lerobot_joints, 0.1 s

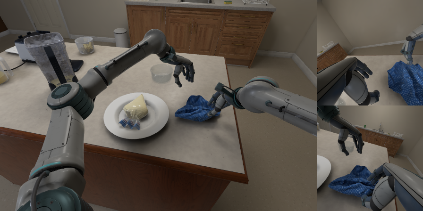R joints 117 10 62 79 -62 -39 67, 596 157 990, -14 39 -91, 95 31 -1, 40, tips 15 20 122, 21 75 123, 4 75 123, -13 76 120, -28 77 107. L joints 92 58 101 70 -54 -76 14, 663 306 1015, -3 -24 -97, -94 35 -6, 45, tips 15 -18 122, 21 -78 123, 4 -77 123, -12 -79 119, -28 -80 107. Torso joints 756. Camera 117 49 1418, 59 44 -68, 59 -81 0
{"right_j1.pos": 117.3, "right_j2.pos": 9.8, "right_j3.pos": 62.4, "right_j4.pos": 79.1, "right_j5.pos": -62.2, "right_j6.pos": -39.5, "right_j7.pos": 67.4, "right_grip.pos": 43, "right_thumb_x.pos": 14.8, "right_thumb_y.pos": 20.3, "right_thumb_z.pos": 121.6, "right_index_x.pos": 21.0, "right_index_y.pos": 75.3, "right_index_z.pos": 122.8, "right_middle_x.pos": 3.8, "right_middle_y.pos": 75.1, "right_middle_z.pos": 122.8, "right_ring_x.pos": -12.8, "right_ring_y.pos": 75.7, "right_ring_z.pos": 119.8, "right_little_x.pos": -27.5, "right_little_y.pos": 77.3, "right_little_z.pos": 107.3, "left_j1.pos": 92.0, "left_j2.pos": 58.1, "left_j3.pos": 101.2, "left_j4.pos": 69.8, "left_j5.pos": -53.8, "left_j6.pos": -75.8, "left_j7.pos": 14.4, "left_grip.pos": 48, "left_thumb_x.pos": 15.3, "left_thumb_y.pos": -17.8, "left_thumb_z.pos": 121.7, "left_index_x.pos": 21.1, "left_index_y.pos": -78.4, "left_index_z.pos": 123.2, "left_middle_x.pos": 4.4, "left_middle_y.pos": -76.8, "left_middle_z.pos": 122.9, "left_ring_x.pos": -12.3, "left_ring_y.pos": -78.5, "left_ring_z.pos": 119.5, "left_little_x.pos": -27.9, "left_little_y.pos": -80.0, "left_little_z.pos": 106.8, "t1.pos": 756.0}

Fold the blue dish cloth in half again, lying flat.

{"right_j1.pos": 117.0, "right_j2.pos": 9.1, "right_j3.pos": 61.6, "right_j4.pos": 79.2, "right_j5.pos": -63.1, "right_j6.pos": -38.3, "right_j7.pos": 68.0, "right_grip.pos": 43, "right_thumb_x.pos": 14.9, "right_thumb_y.pos": 19.5, "right_thumb_z.pos": 121.4, "right_index_x.pos": 21.0, "right_index_y.pos": 75.9, "right_index_z.pos": 122.7, "right_middle_x.pos": 4.4, "right_middle_y.pos": 75.4, "right_middle_z.pos": 122.3, "right_ring_x.pos": -12.9, "right_ring_y.pos": 75.7, "right_ring_z.pos": 119.8, "right_little_x.pos": -27.5, "right_little_y.pos": 77.5, "right_little_z.pos": 107.2, "left_j1.pos": 93.4, "left_j2.pos": 60.8, "left_j3.pos": 98.5, "left_j4.pos": 75.4, "left_j5.pos": -58.3, "left_j6.pos": -72.0, "left_j7.pos": 25.9, "left_grip.pos": 48, "left_thumb_x.pos": 15.3, "left_thumb_y.pos": -17.4, "left_thumb_z.pos": 122.2, "left_index_x.pos": 21.1, "left_index_y.pos": -78.1, "left_index_z.pos": 123.2, "left_middle_x.pos": 4.1, "left_middle_y.pos": -77.6, "left_middle_z.pos": 122.9, "left_ring_x.pos": -12.3, "left_ring_y.pos": -78.4, "left_ring_z.pos": 119.5, "left_little_x.pos": -27.8, "left_little_y.pos": -80.0, "left_little_z.pos": 107.3, "t1.pos": 756.1}
